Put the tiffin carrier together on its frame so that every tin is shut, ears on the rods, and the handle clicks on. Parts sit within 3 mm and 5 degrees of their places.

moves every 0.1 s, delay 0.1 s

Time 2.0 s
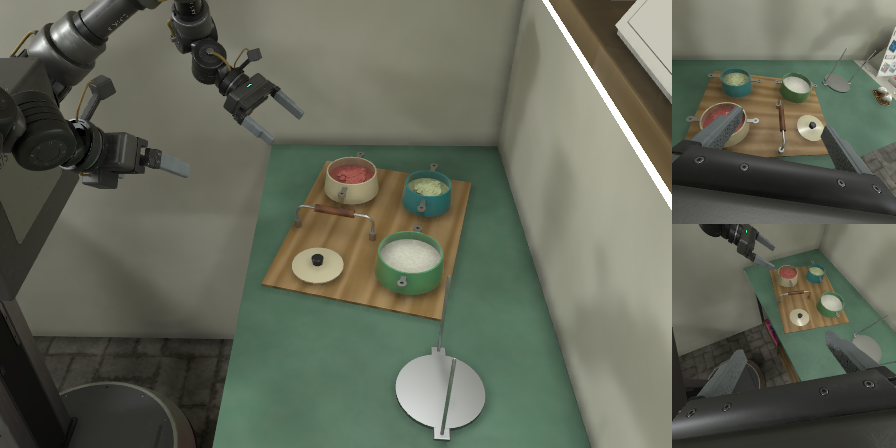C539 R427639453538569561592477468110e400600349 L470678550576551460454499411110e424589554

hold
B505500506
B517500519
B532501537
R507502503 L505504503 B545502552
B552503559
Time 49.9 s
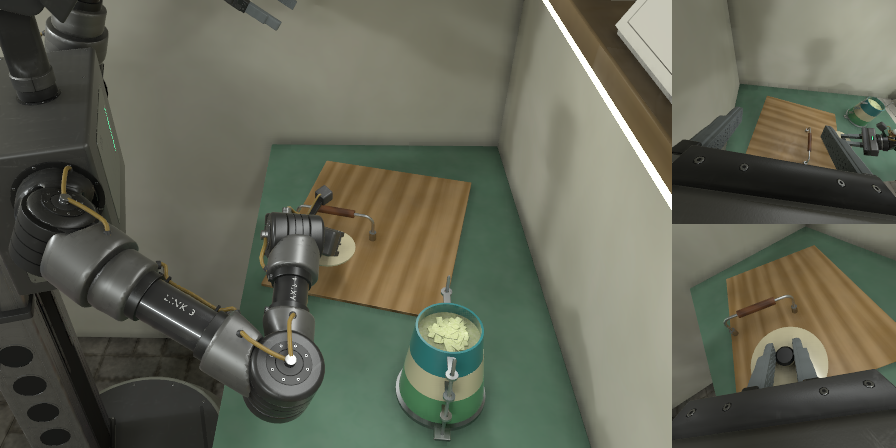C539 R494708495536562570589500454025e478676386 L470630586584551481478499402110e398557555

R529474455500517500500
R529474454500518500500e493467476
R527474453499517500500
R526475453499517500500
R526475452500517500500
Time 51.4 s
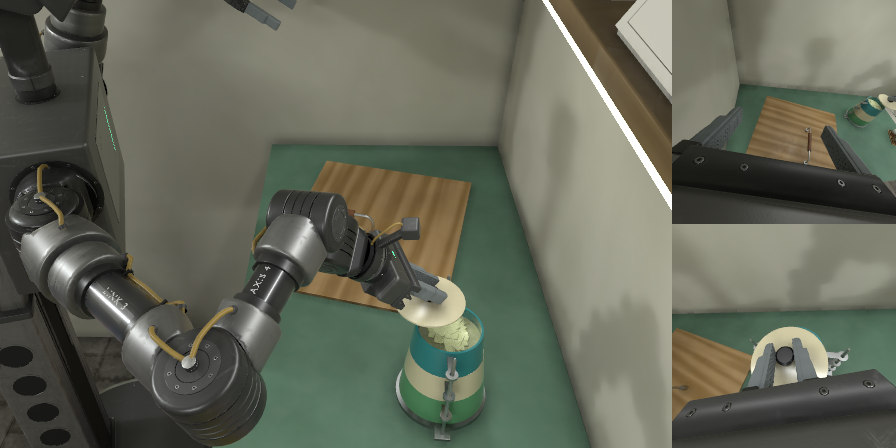C539 R537678426576562518523501403025e463643357 L470630586584551481478499402110e399557555

R516517502e504514505
R508510503
hold
hold
R499500500
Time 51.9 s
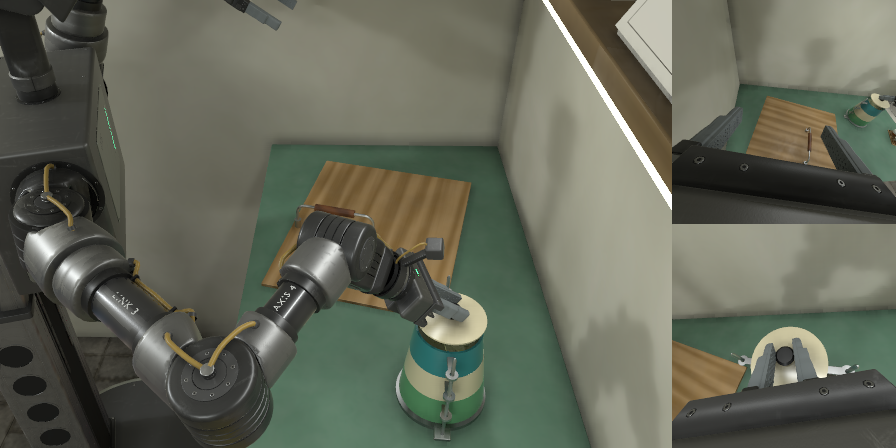C539 R545685425577562516520500402025e465648359 L470630586584551481478499402110e399557555

hold
R499503501
R499507501
R499510501
R499510500
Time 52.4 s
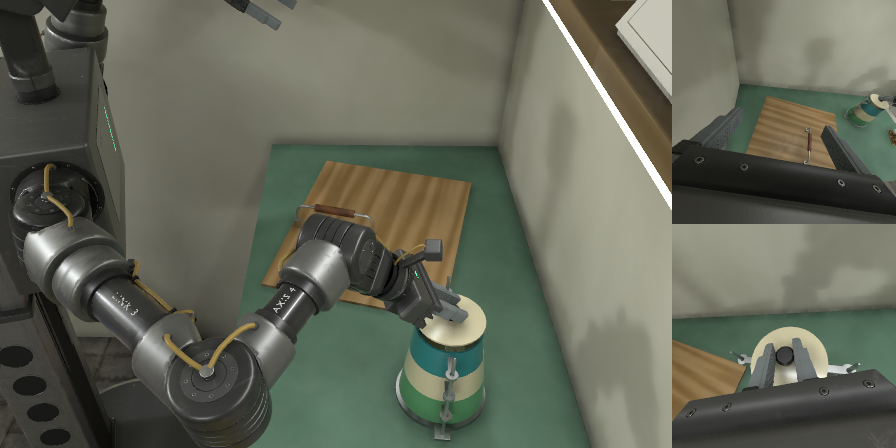C539 R544686426577562516520500402025e464649358 L470630586584551481478499402110e399557555

R500508500
R500506500
R500505500
hold
hold
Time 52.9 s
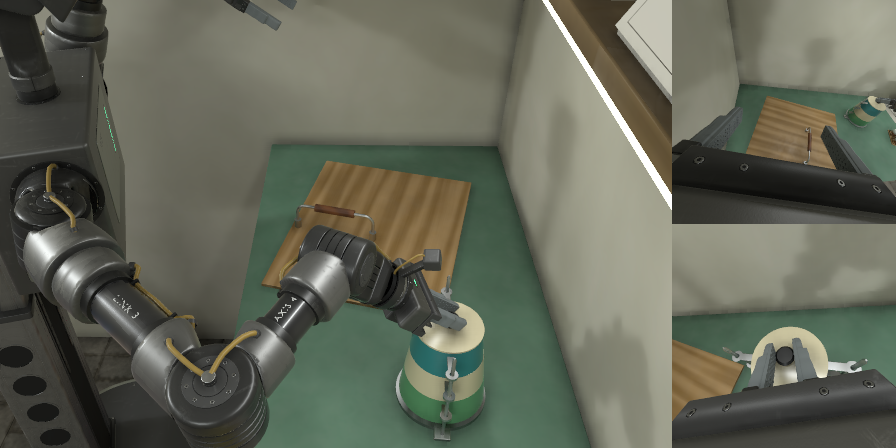C539 R544691425577562516520500402025e464651358 L470630586584551481478499402110e399557555

hold
R499501500500500501522
hold
hold
hold
hold
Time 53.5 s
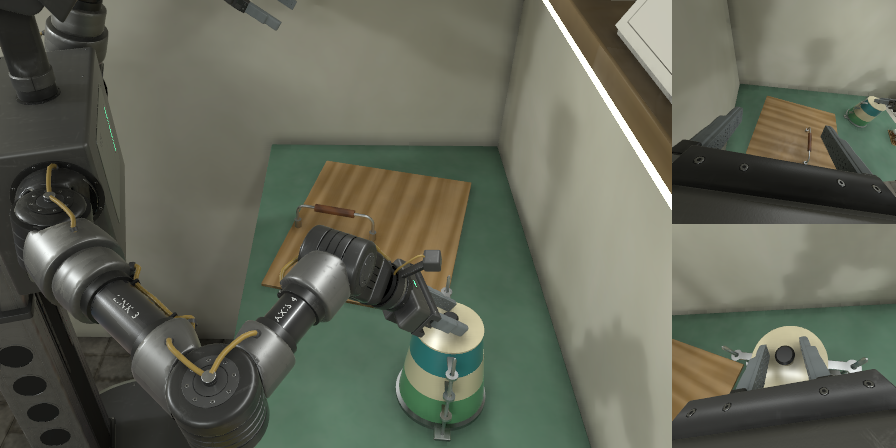C539 R544691425577562516520500402047e464651358 L470630586584551481478499402110e399557555

R500499501
hold
hold
hold
R500488500
R500475500
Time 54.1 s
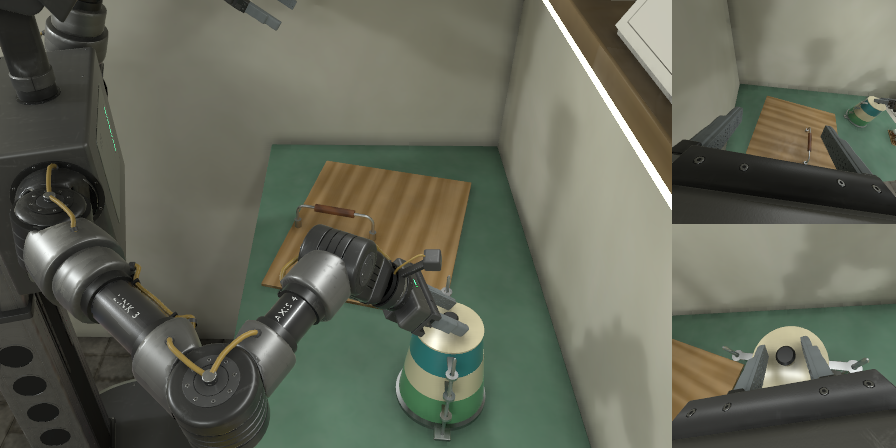C539 R544691426577562516520500402047e464651358 L470630586584551481478499402110e399557555

R499462503499498499500
R498459509498496498500
R497472519497491495500
R496490528495486493500
R495502531494484491500
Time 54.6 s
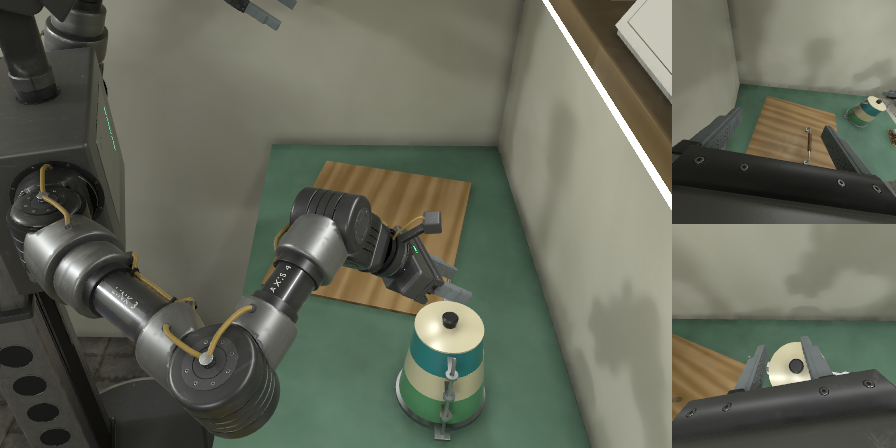C539 R543675430578560520527497404047e466644360 L470630586584551481478499402110e399557555

R494505532494484491500
R492507533494484491500
R491506534494483491500
R490507533495483491500e499511501
R490507533495483492500
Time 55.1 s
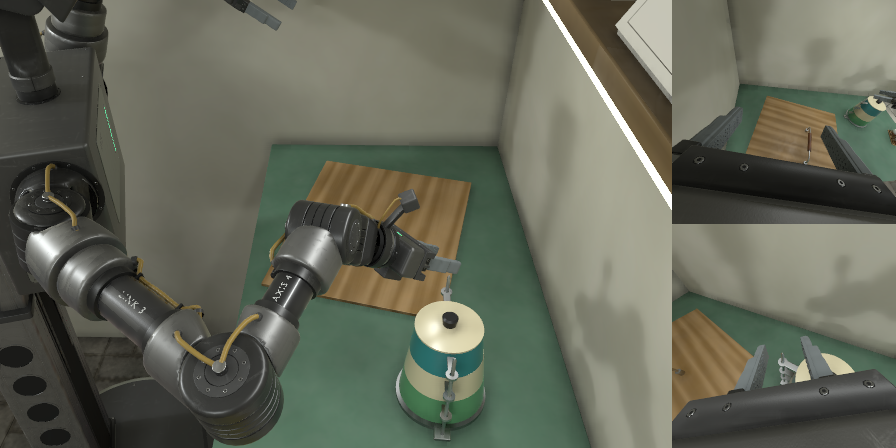C539 R540677446578551536551481416047e467650362 L470630586584551481478499402110e399557555

R489508533494483492500
R488508533494483491500
R487509532495484491500
R487508532495484491500
R486509532495483491500
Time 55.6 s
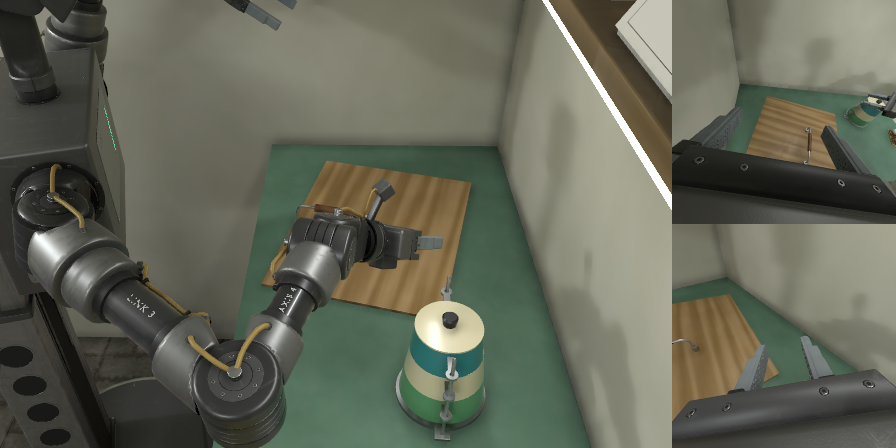C539 R535681463572544554569464437047e469656364 L470630586584551481478499402110e398557555

R486509531494483492500
R485510531494483492500
R484510530494484491500
R484511530495484491500
R483511530495483491500e507506513
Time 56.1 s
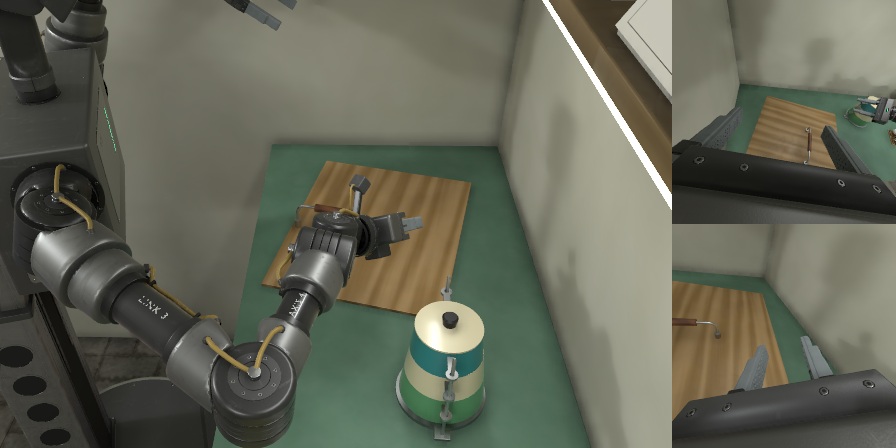C539 R527686480560541569577447464047e472663369 L470630586584551481478499402110e398557555

R483512529494483492500e508505514
R482512528494484491500e508506515
R482513528494484492500e508508515
R482513527494484492500
R481514526494483492500
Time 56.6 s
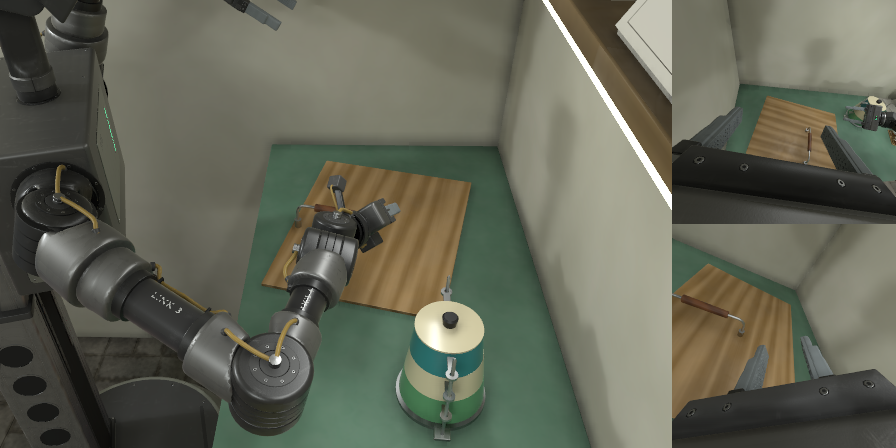C539 R518693495544540580574433493047e476667377 L470630586584551481478499402110e398557555

R481515525494483491500
R482514525495484491500
R482514524495484492500
R481515524494484492500
R481515523494483491500
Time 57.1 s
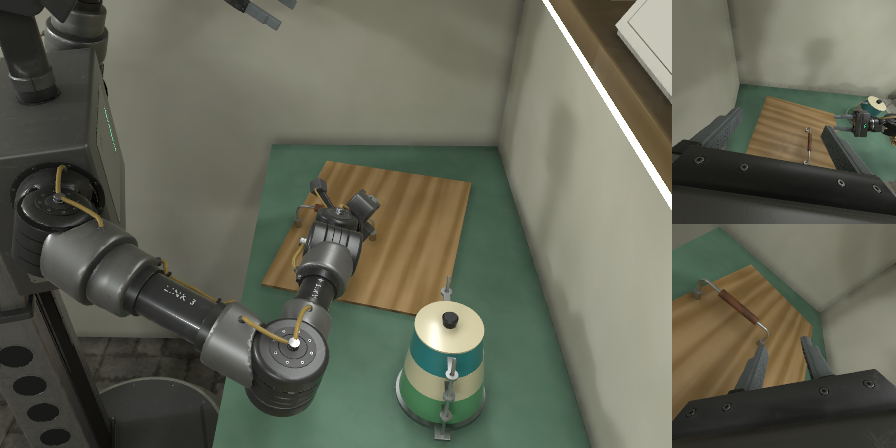C539 R509700508526543586560423521047e480670386 L470630586584551481478499402110e398557555

R481516522494483491500
R481517521494484492500e509497523
R481516521494484492500e514477525
R482516520494484492500e518455529
R484515518494485492500e518444535
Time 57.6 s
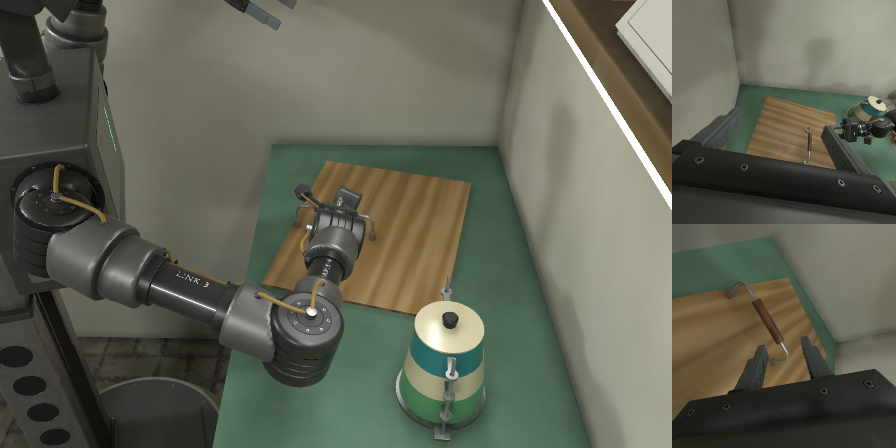C539 R499709520507550586538419544047e485667398 L470630586584551481478499402110e398557555

R486515515495486493500e513449537
R489513510496489494500e508462533
R492509506497492496500e504473524
R496505503498496498500e502487513
Re500495506 Le497499501
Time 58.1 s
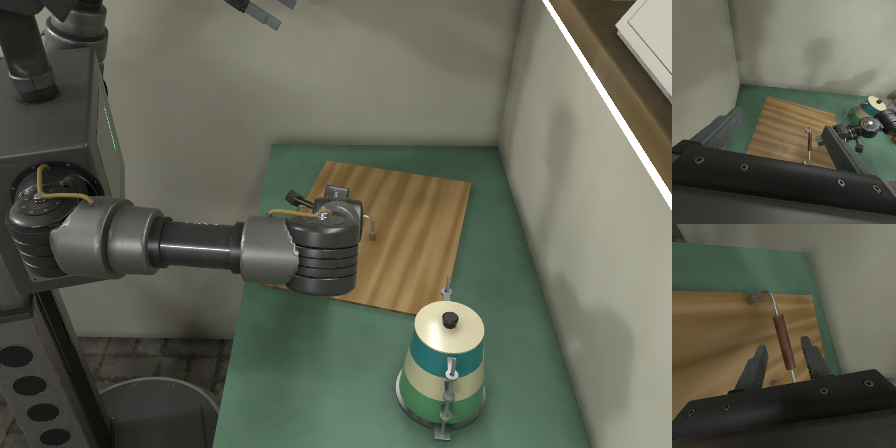C539 R493716527495557582517420557047e491645415 L470630586584551481478499402110e399557555

hold
hold
hold
R500505506
R501510512
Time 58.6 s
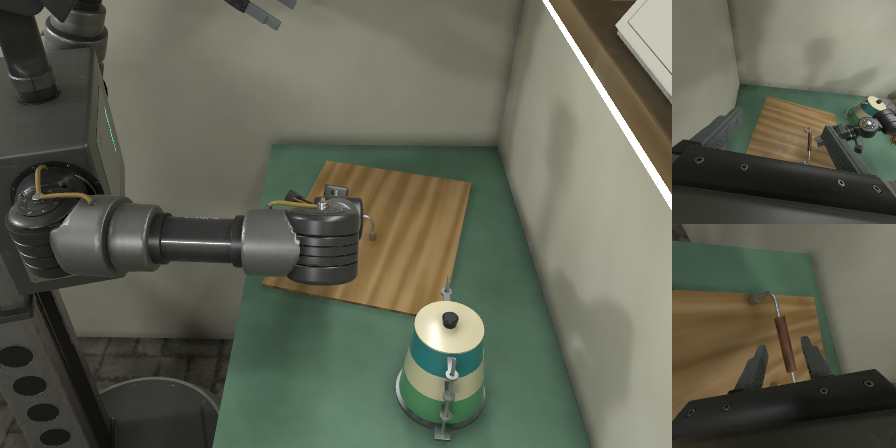C539 R492716527494558582516420558047e491644416 L470630586584551481478499402110e398557555

R502513516
R503512516
R503511514
R503508511
R501505506
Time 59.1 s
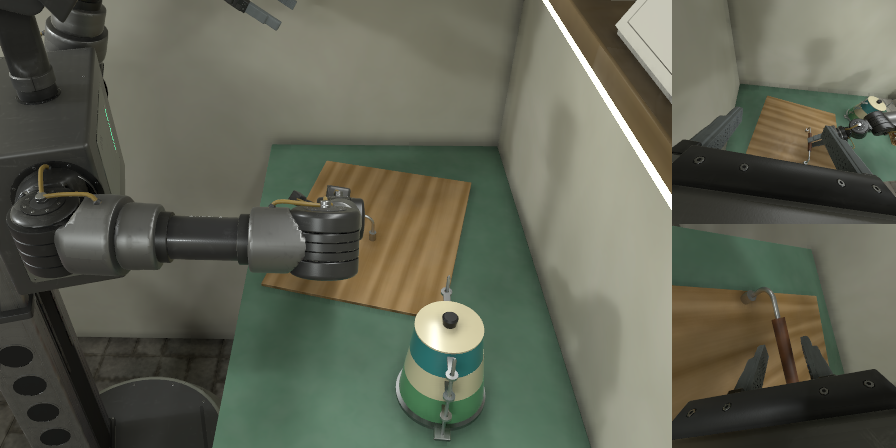C539 R494721534494558582516420558047e492649424 L470630586584551481478499402110e398557555

hold
hold
R500500499500500500460
R500500500500500500460
R500500500500500500460
R500500500500500500468
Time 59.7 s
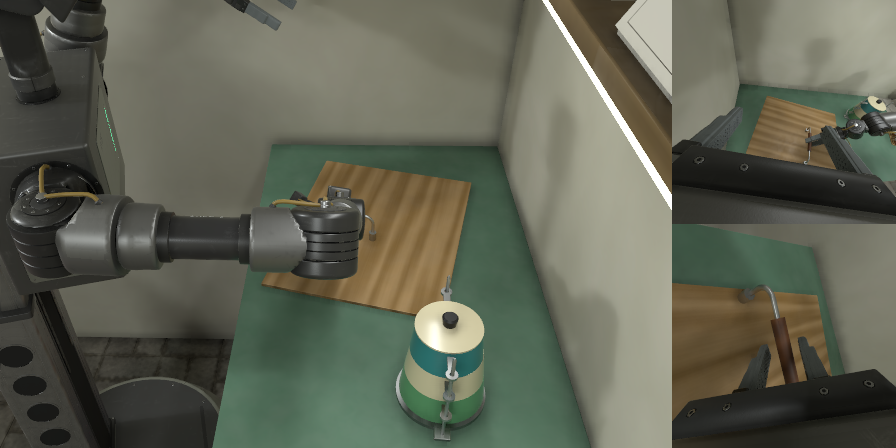C539 R494723536494558582516420558032e492650425 L470630586584551481478499402110e398557555

hold
hold
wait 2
R500491499
R501482499
R501472500
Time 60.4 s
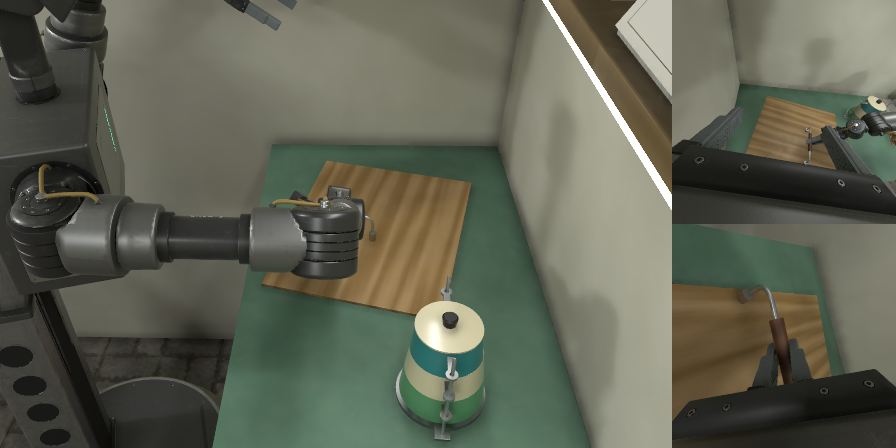C539 R494722536494558582516420558017e492649425 L470630586584551481478499402110e398557555

R499469501500499500500e500474499
R499473501e499477499 Le500500500
R500481501
R500491500
R501495500500500500500
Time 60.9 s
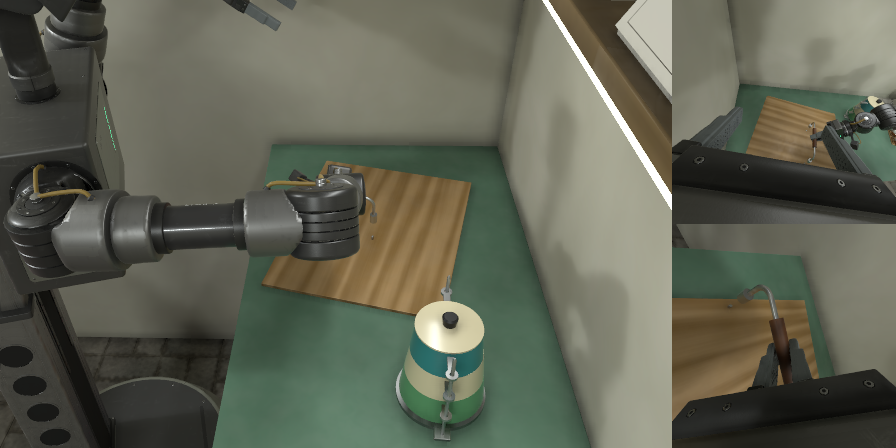C539 R494709536494558581516420558017e492639424 L470631586584551481478499402110e398557555

hold
hold
hold
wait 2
R499500499
hold
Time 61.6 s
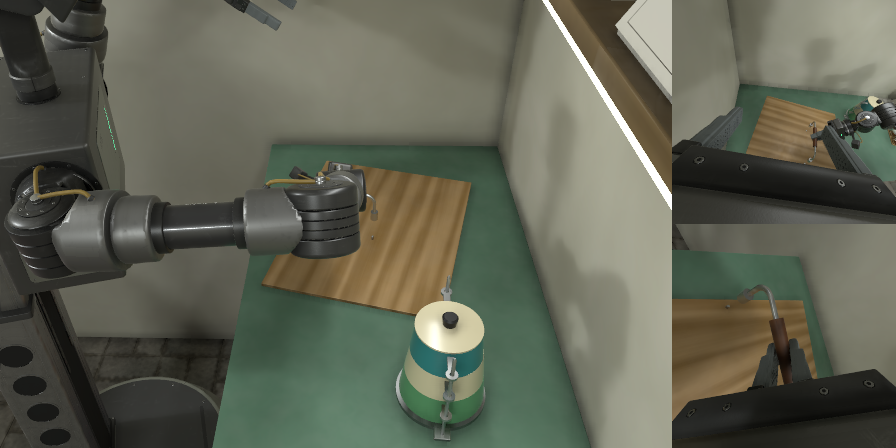C539 R494708536494558581516420558017e492638424 L470630586584551481478499402110e398557555

hold
R500500500
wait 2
R501491492
R502482482
R503472472500501500500
R504468465500502500500
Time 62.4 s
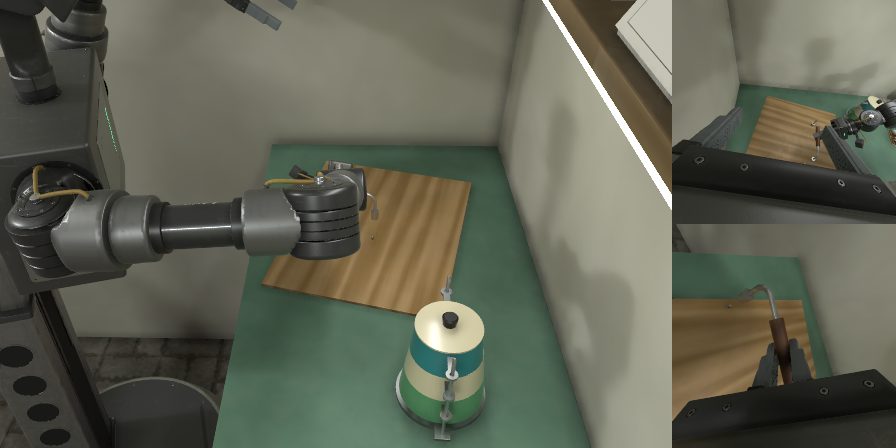C539 R494706534494558581516420558017e491636420 L470630586584551481478499402110e398557555

R509465460500505500500
R513467458500508500500
R517469457500511501500e484477456
R520472455500513501500
R523475455500516500500
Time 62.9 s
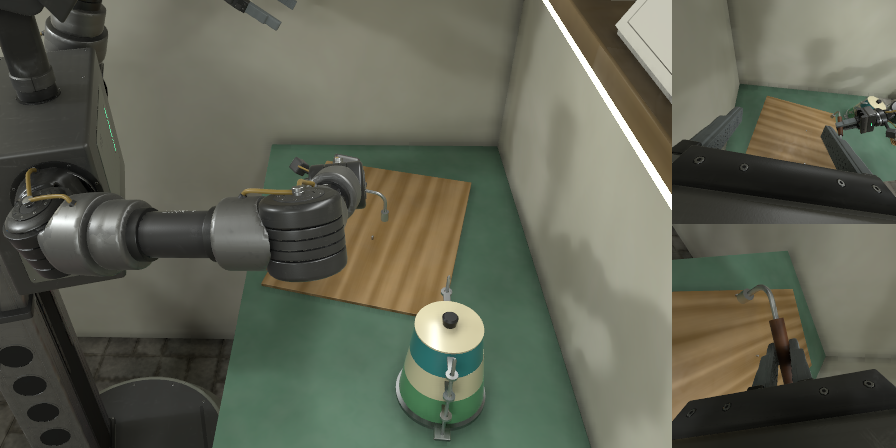C539 R500688512503558582523420556017e485624398 L470630586584551481478499402110e398557555

R525479455499518500500
R525482457499518500500
R525485458500519500500e481492471
R524488460500519500500e482492474
R524490461500519501500e483494477
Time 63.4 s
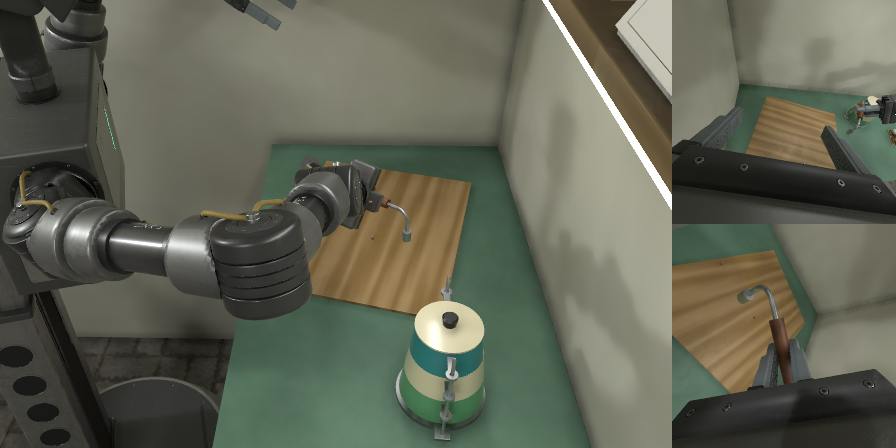C539 R512678489527558577539420546017e475618379 L470630586584551481478499402110e398557555

R523491460500519501500e484496480
R523491460500519500500
R522491459499519500500
R521491458499519500500
R520491457499519500500
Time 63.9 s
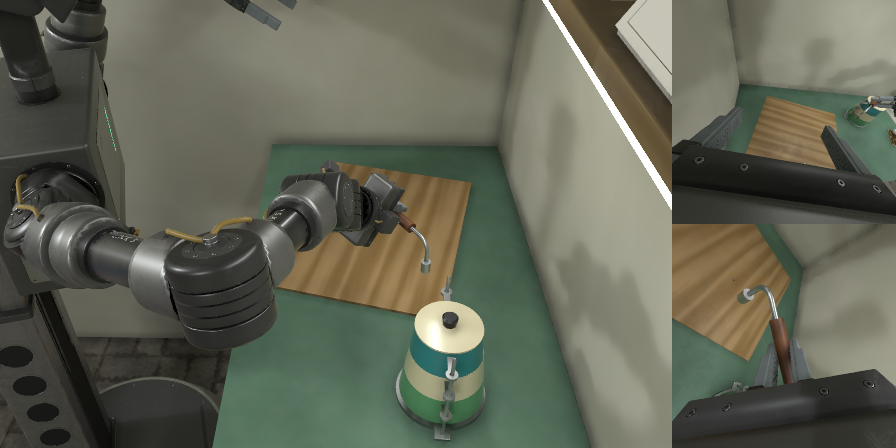C539 R524673468551558563553421531017e467616368 L470630586584551481478499402110e398557555

R520491456500519500500
R519491456500519500500
R518491455499519500500
R517491454499519500500
R516493455500519501500
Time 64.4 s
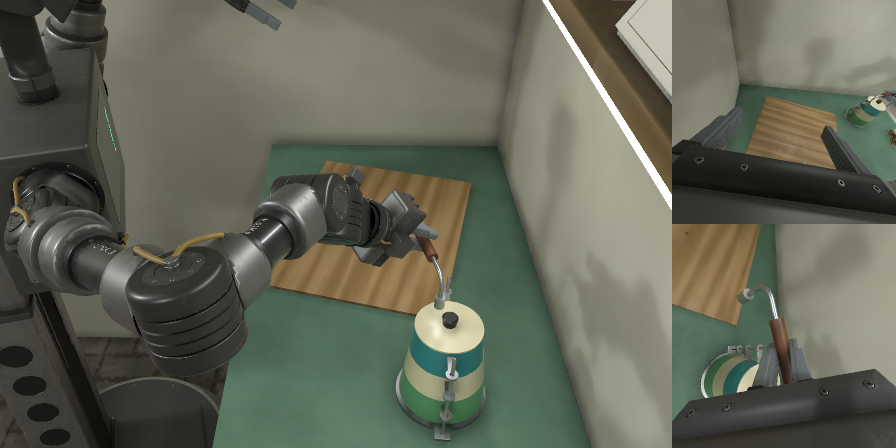C539 R534668445569559543560421512017e460616360 L470630586584551481478499402110e398557555

R517499459500518501500
R517506465499515500500
R516513478499510500500
R512516491
R506511499
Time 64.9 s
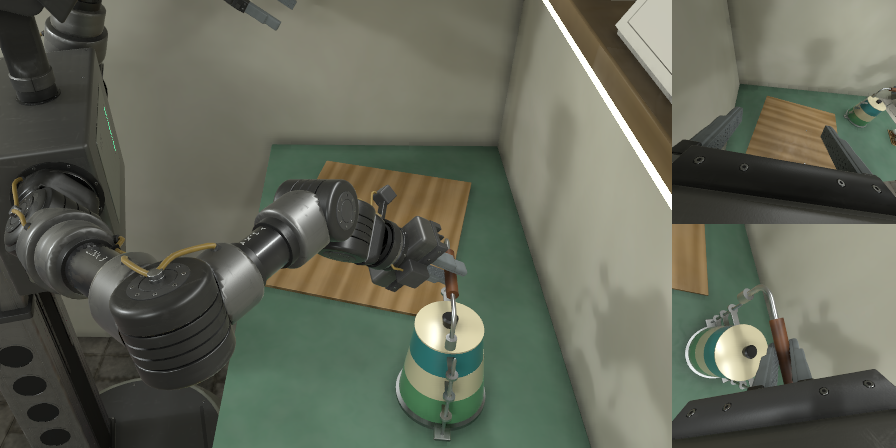C539 R542669426577560522562422495017e458618358 L470630586584551481478499402110e398557555

hold
R499499501
hold
hold
hold
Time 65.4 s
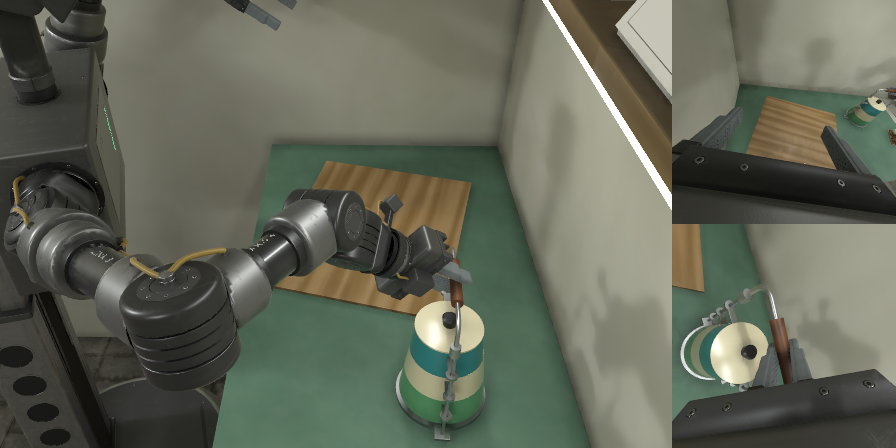C539 R544672426577560521562422495017e459619358 L470630586584551481478499402110e398557555

R501504501500501500500
R502508502
R501509501
R501508500
R500508500e501510497
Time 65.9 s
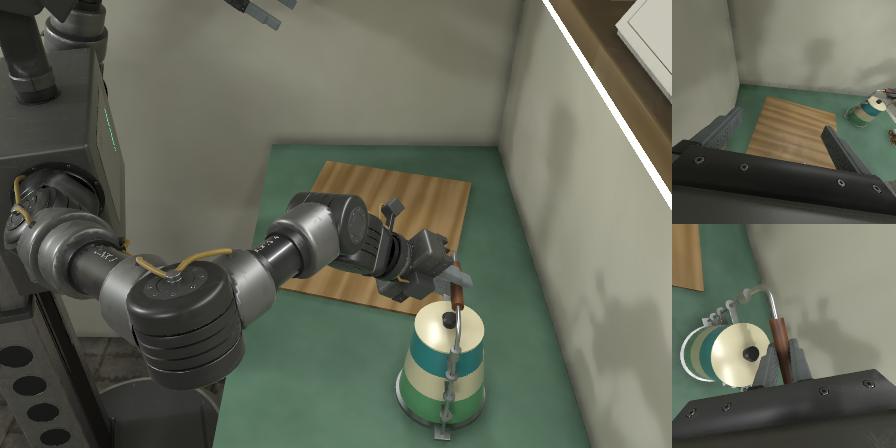C539 R544675426578560521562422494017e460620359 L470630586584551481478499402110e398557555

R500508500e501510497
R500508500e502508499
R500507501
hold
R500504500
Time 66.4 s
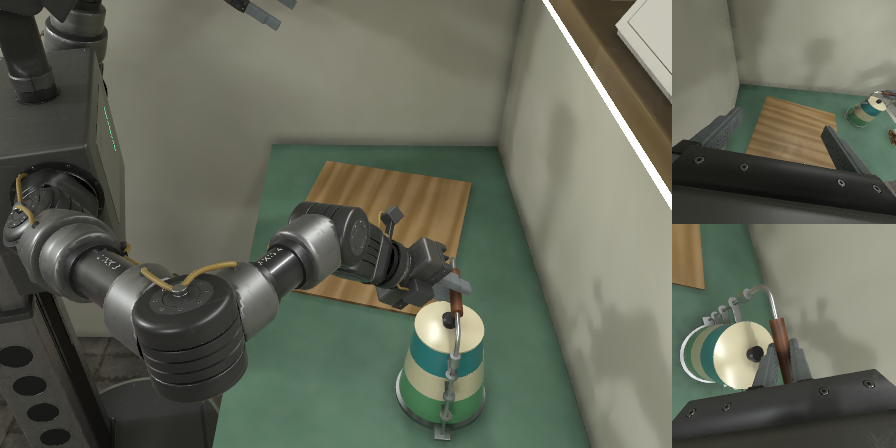C539 R544678426578559521561421494017e460624358 L470630586584551481478499402110e398557555

R500501500
R500498500
R500497500
hold
hold
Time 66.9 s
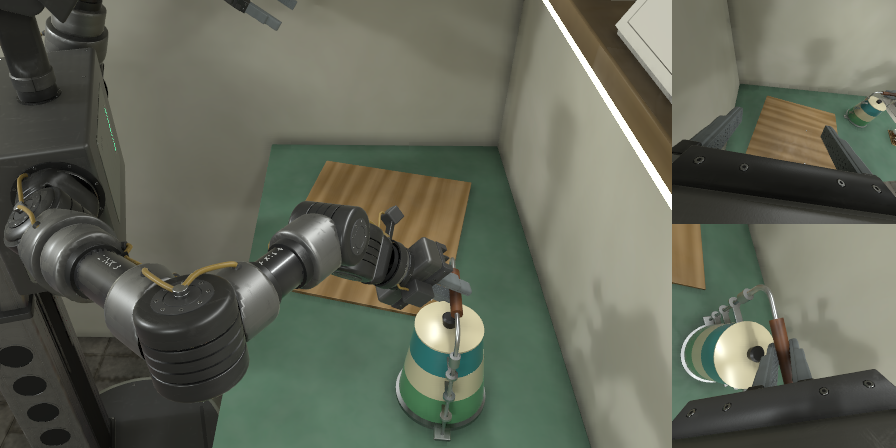C539 R544678426577560521562422494017e460623358 L470630586584551481478499402110e398557555

R500497500500500500528
hold
hold
R499500500500500500500
hold
hold
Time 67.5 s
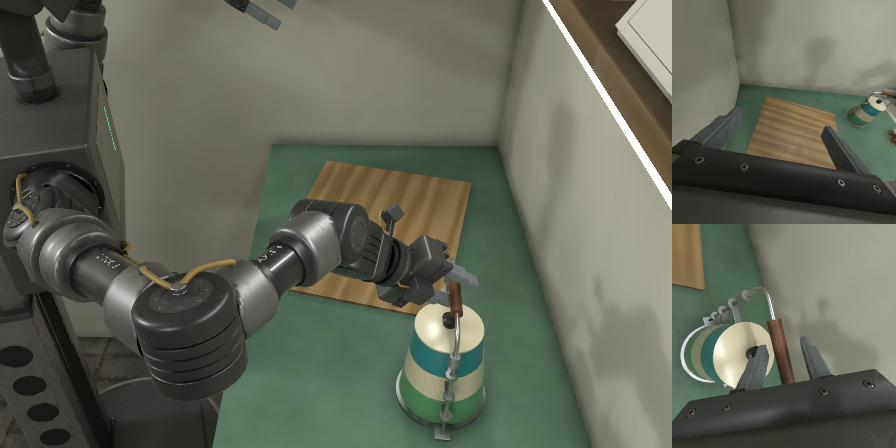C539 R544677426578560521562422494045e460623358 L470630586584551481478499402110e398557555

hold
hold
R493494499
R486487496
R477479494
R472475492
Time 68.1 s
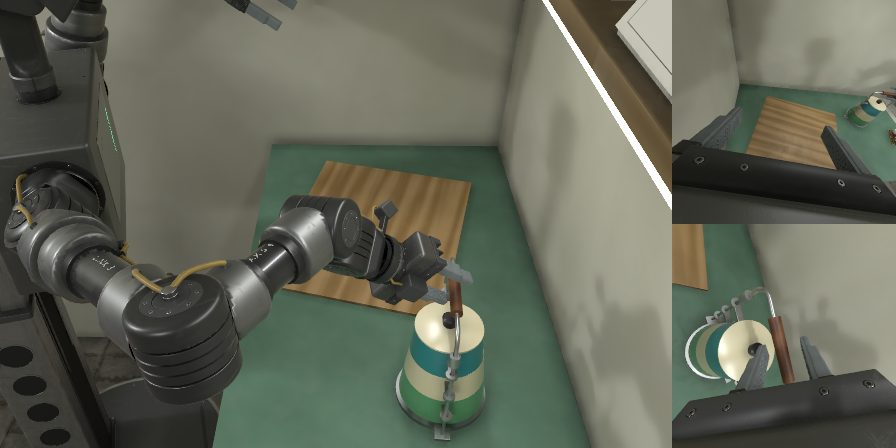C539 R541674425578560521562422494045e459622357 L471630586584551481478499402110e398557555

R467473491
R465475491
R466477491
R470480492e482492490
R477484494
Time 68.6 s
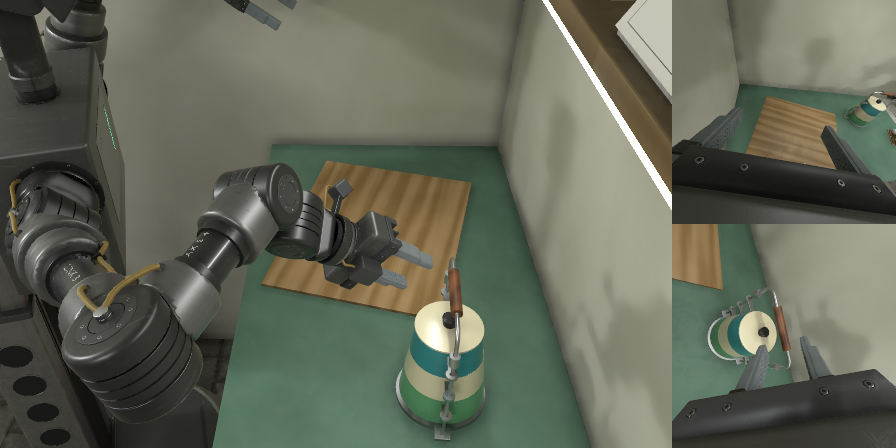C539 R524661421578559521561421494045e449620350 L470630586584551481478499402110e398557555

R484489496
R492495498
hold
hold
hold
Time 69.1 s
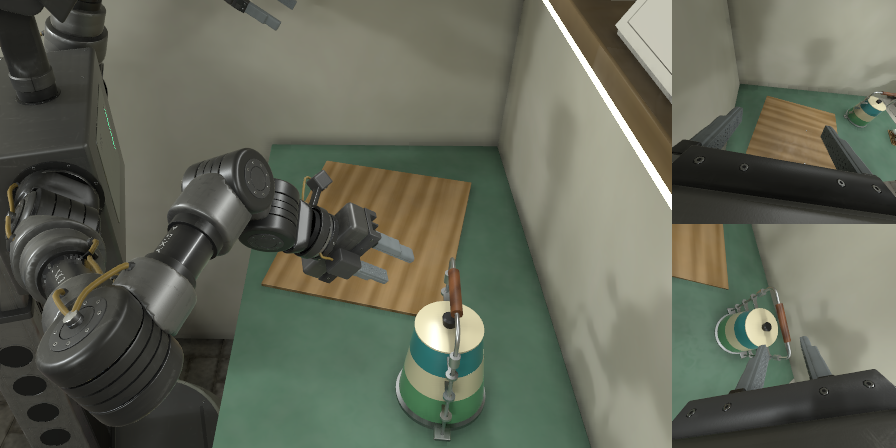C539 R518657419578560521562422494045e445618348 L470630586584551481478499402110e398557555

hold
R499499500
hold
hold
hold
hold
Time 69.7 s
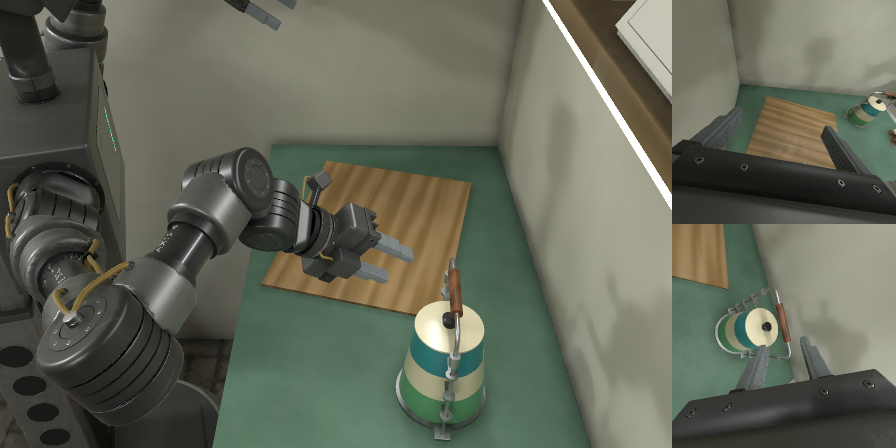C539 R518657419577560521562422494045e445618348 L470630586584551481478499402110e398557555

hold
hold
hold
hold
hold
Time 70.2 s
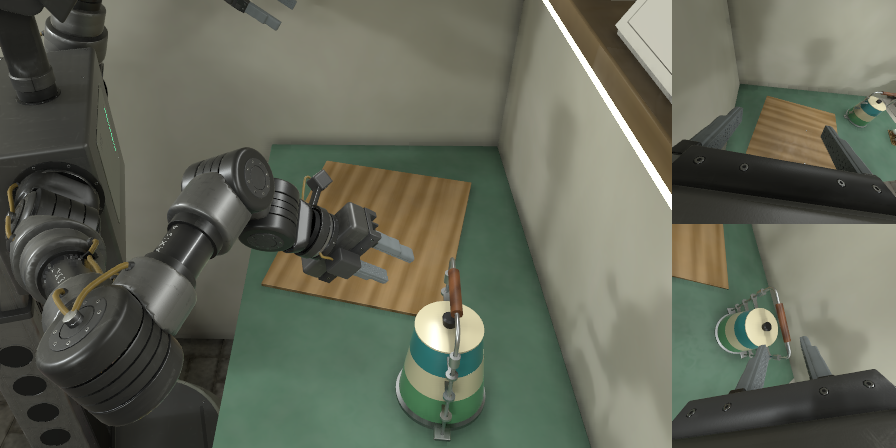C539 R518657419577560521562422494045e444618348 L470630586584551481478499402110e398557555

done
